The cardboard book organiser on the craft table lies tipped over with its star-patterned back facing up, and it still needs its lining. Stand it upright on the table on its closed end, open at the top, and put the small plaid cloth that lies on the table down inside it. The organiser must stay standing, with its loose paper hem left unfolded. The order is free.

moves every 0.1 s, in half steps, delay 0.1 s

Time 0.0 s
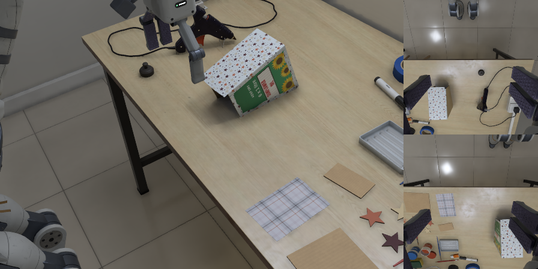C543 R480611414500600500450500586120e417571431 L418595492500600500449500586120e365568520

hold
R500502500
R501510498498502503500
R501526494495506509500e510500492
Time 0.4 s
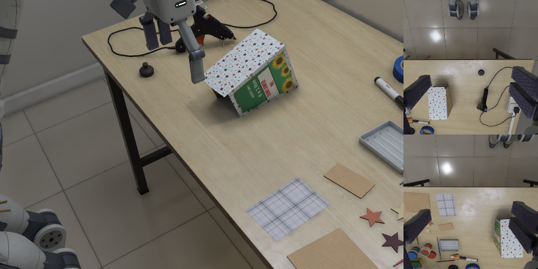C543 R480611414500600500450500587120e418571431 L418595492500600500450500586120e365568520

R503544488492510514500e515500486
R504560486487512518500e520500482
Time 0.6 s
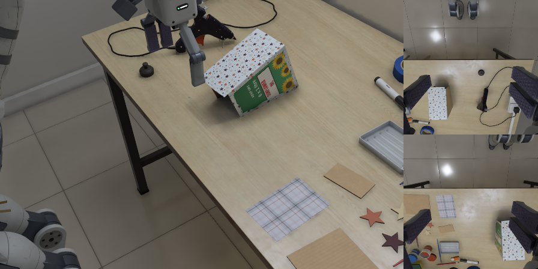C543 R480614413496600498452500588120e419571430 L418595492500600500450500586120e365568520

R502574485483512520500e528502480
R503584488479512520500e531502474
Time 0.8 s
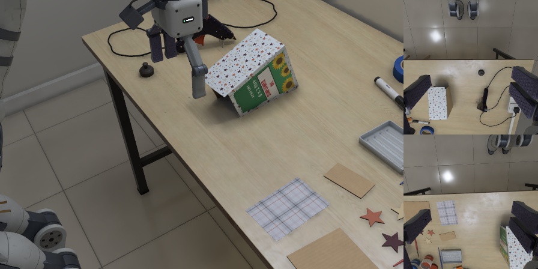C543 R481620411490599494455501590120e422571428 L418595492500600500450500586120e365568520

R503592490477510519500e533504471
R505594499475504515500e535506467
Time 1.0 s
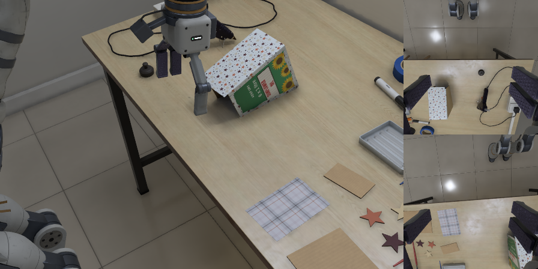C543 R481631410481597485460506591120e425571426 L418595492500600500450500586120e365568520

R507594511476498509500e537506464
R511592525479492499500e534508462
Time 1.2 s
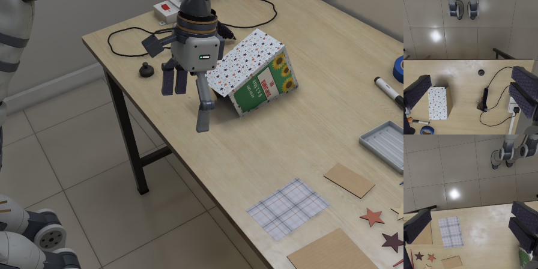C543 R482639410477595478460511591120e429572422 L418595492500600500450500586120e365568520

R517584542487488490500e532506458
R523574564496484484500e532508458
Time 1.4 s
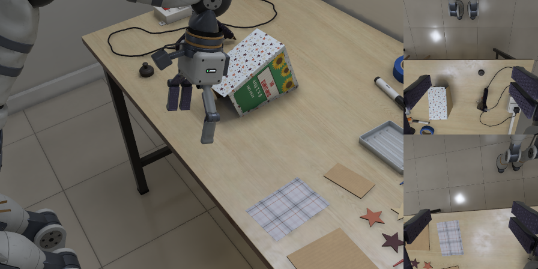C543 R483648413478593471457518589120e433574419 L418596492500600500449500586120e365568520

R528558586505484475500e529506454
R530544603517482468500e527508453
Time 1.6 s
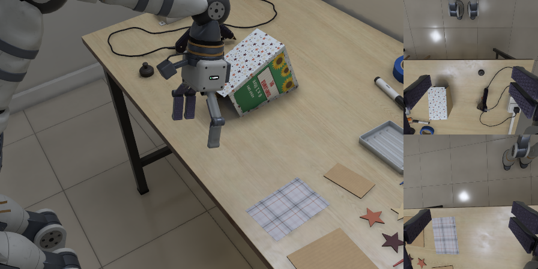C543 R485655420485594469453521586120e436575415 L418595492500600500450500586120e365568520

R531524618527482465500e521506452
R531500625535484465500e519506451
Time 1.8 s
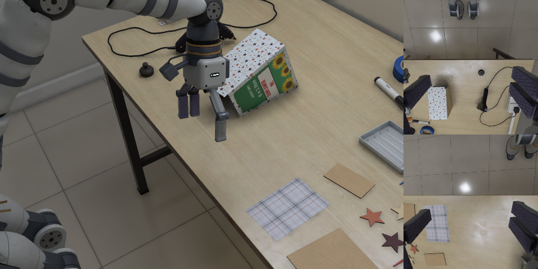C543 R488659430497596473451522584120e439576411 L418596492500600500449500586120e365568520

R527482627541488466500e518506453
R524466621544490468500e516506456
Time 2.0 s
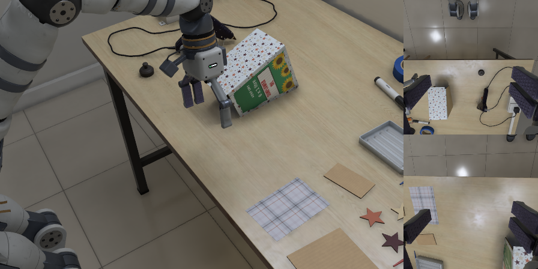C543 R491658446512599488449517584120e441576407 L418595492500600500450500586120e365568520

R518456608542492472500e513506459
R512452590539494477500e510504464
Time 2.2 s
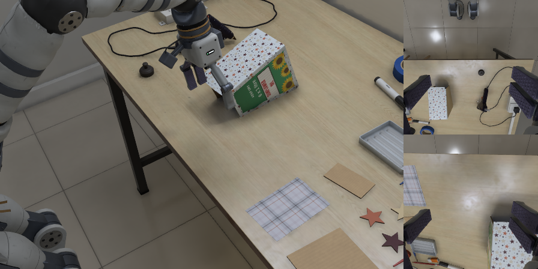C543 R493655455520598499448511585120e442577404 L418595492500600500450500586120e365568520

R507456571533494483500e507504472
R505466547523496488500e505502480
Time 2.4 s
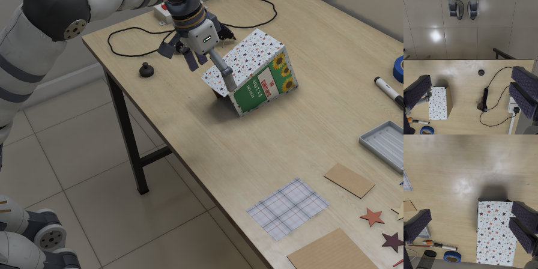C543 R494650463527596512447505585120e443577401 L418595492500600500450500586120e365568520

R504480525513498494500e504502486
hold
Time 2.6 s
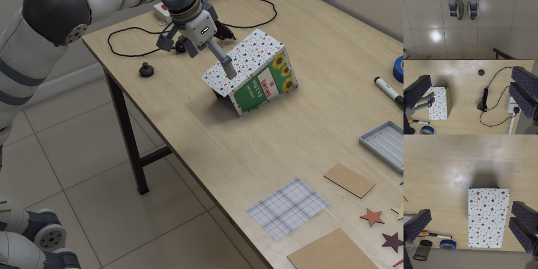C543 R494646468530593519446500584120e443578400 L418595492500600500450500586120e365568520

hold
hold
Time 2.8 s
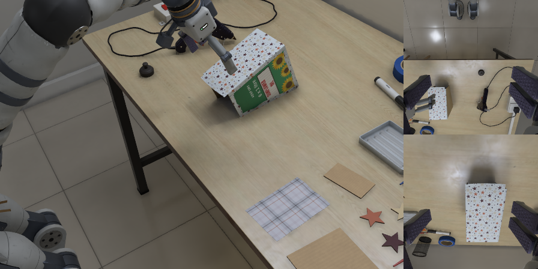C543 R494646468530593519446500584120e443578400 L418595492500600500450500586120e365568520

R500500500
hold
R501504503502500497500
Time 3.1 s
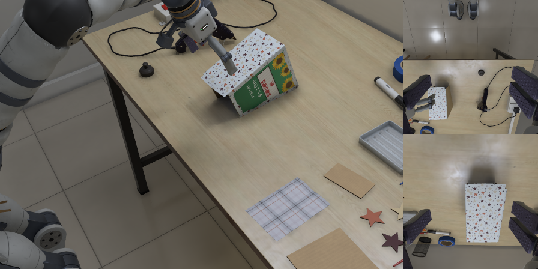C543 R494646468530593520446500584120e443578400 L418595492500600500449500586120e365568520

R500508507505500491500
R502516513509500484500 L500502500
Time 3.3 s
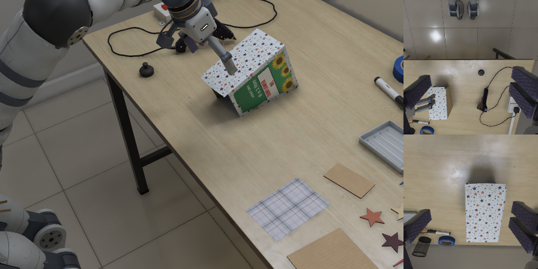C543 R494647468532593520446500584120e443577400 L418595492500600500450500586120e365568520

R501522519513500478500 L500504500
R500528523517500471500 L500506500
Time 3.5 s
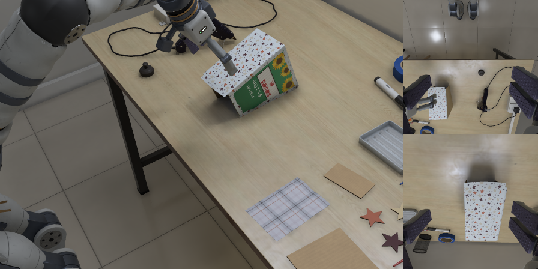C543 R495649470539589524446500584120e441576400 L418596492500600500450500586120e365568520

R501530526519500467500e464474534
R502530524520500470500e468480542 L500504500
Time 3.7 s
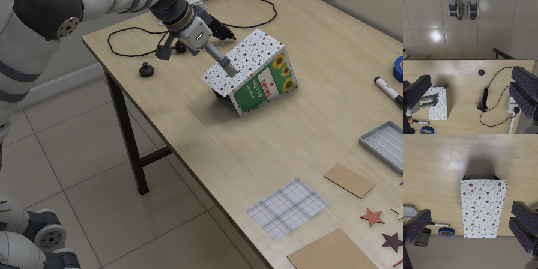C543 R495652472546584528446501584120e438573404 L418596492500600500450500586120e364568520

R498528522519498472500e479492539 L500504500
R497530521516498472500e506508522 L500504500
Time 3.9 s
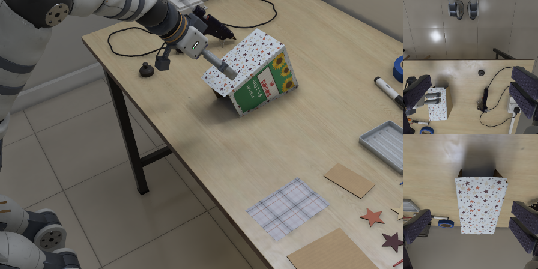C543 R495655475556575535447501585120e436572407 L418597492500600500450500586120e364568520

R493532524515498474500
R499524525517498475500 L500502500
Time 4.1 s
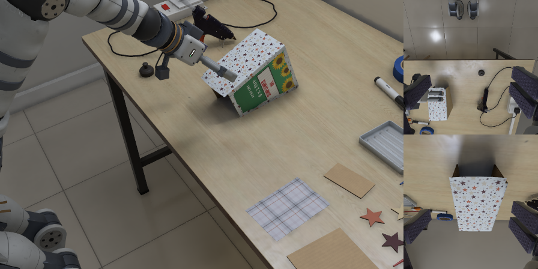C543 R494658476560570538446501584120e438575408 L418597492500600500450500586120e364569521

R501516519516498481500
R501508510509500489500 L500502500
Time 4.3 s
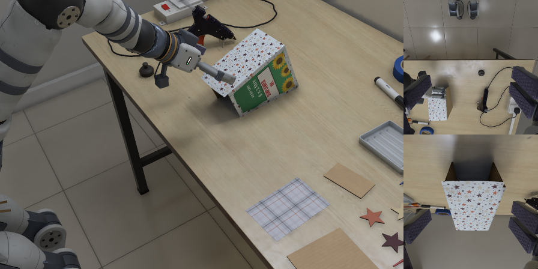C543 R494660479565563542446501584120e443579407 L418597492500600500450500586120e364569521

R500502504505500496500
R499500502501500498500
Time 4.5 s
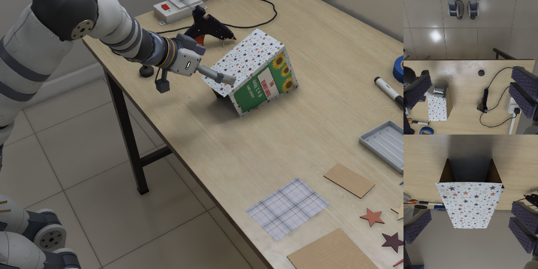C543 R494661479567560543446500584120e444580406 L418597492500600500449500586120e364569521

hold
hold
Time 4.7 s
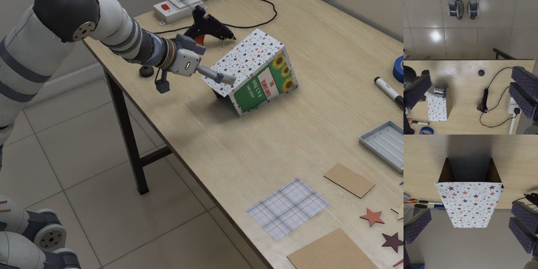C543 R494661480567560543446500584120e444580406 L418597492500600500450500586120e364569521

R510508506
R522518513
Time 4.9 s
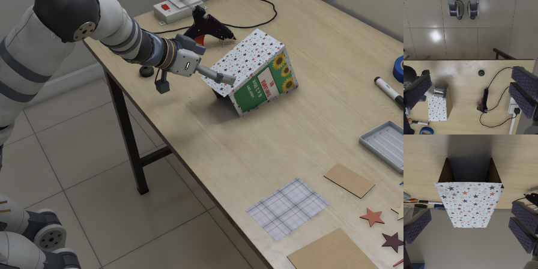C543 R494661480567560543446500584120e445581407 L418597492500600500450500586120e364569521

R536532521
R545540526
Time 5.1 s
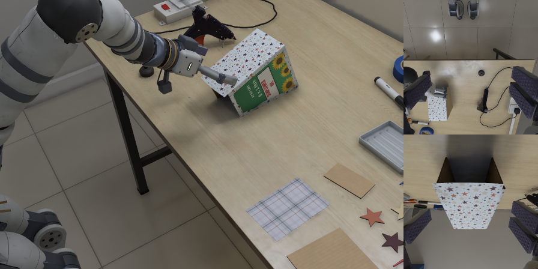C543 R497663481567560543446500584120e447584409 L418597492500600500450500586120e364569521

R547540527
R541534524
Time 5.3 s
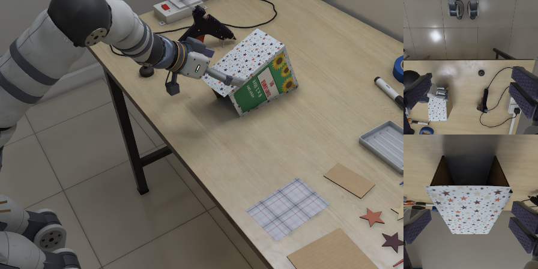C543 R502667484567560543446500584120e449588412 L418597492500600500450500586120e364569521

R528524519e510528527
R520518514
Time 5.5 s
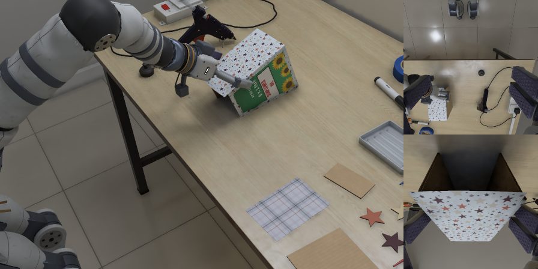C543 R505670487567560543446500584120e450591415 L418597492500600500450500586120e364569521

R510508506
hold
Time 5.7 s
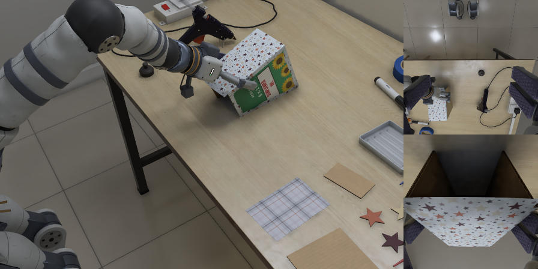C543 R507672488567560543446500584120e450592416 L418597492500600500450500586120e364569521

hold
R500500500500500500470
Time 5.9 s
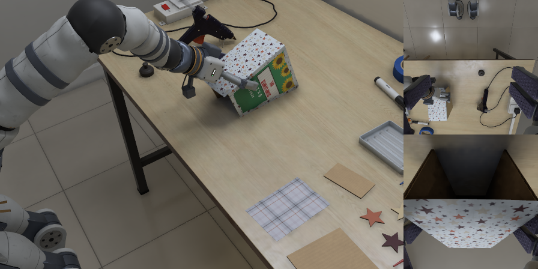C543 R507672488567560543446500584120e450592416 L418597492500600500450500586120e364569521

hold
hold
hold
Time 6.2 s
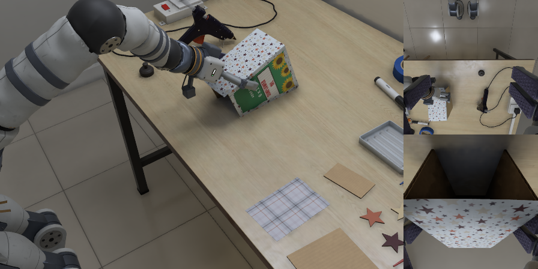C543 R507672488567560543446500584119e450592416 L418597492500600500450500586120e364569521

hold
hold
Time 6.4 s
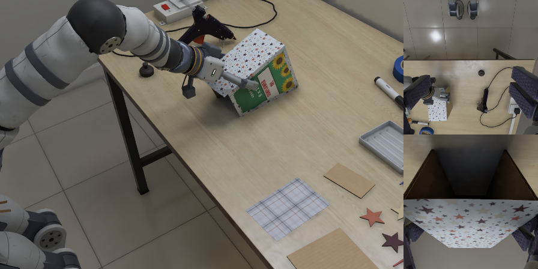C543 R507672488567560543446500584104e450592416 L418597492500600500450500586120e364569521

hold
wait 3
R500486500497498501500
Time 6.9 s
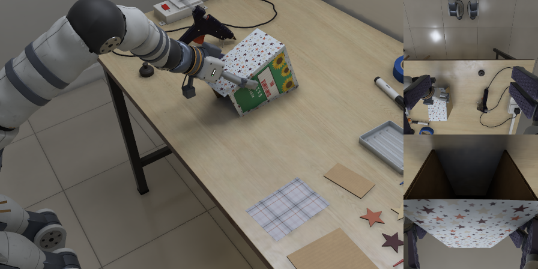C543 R507672488567560543446500584104e450592416 L418597492500600500450500586120e364569521

R498472499492496502500
R497454494484492504500
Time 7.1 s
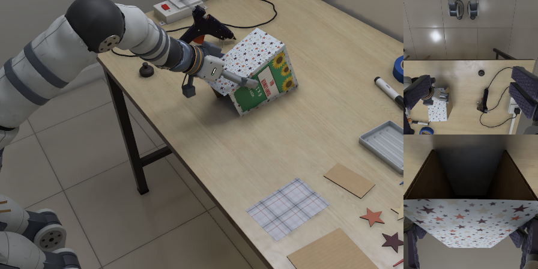C543 R507669488566562543444502583104e449590416 L418597492500600500450500586120e364569521

R491450488475488506500
R489450484473486507500e416434555
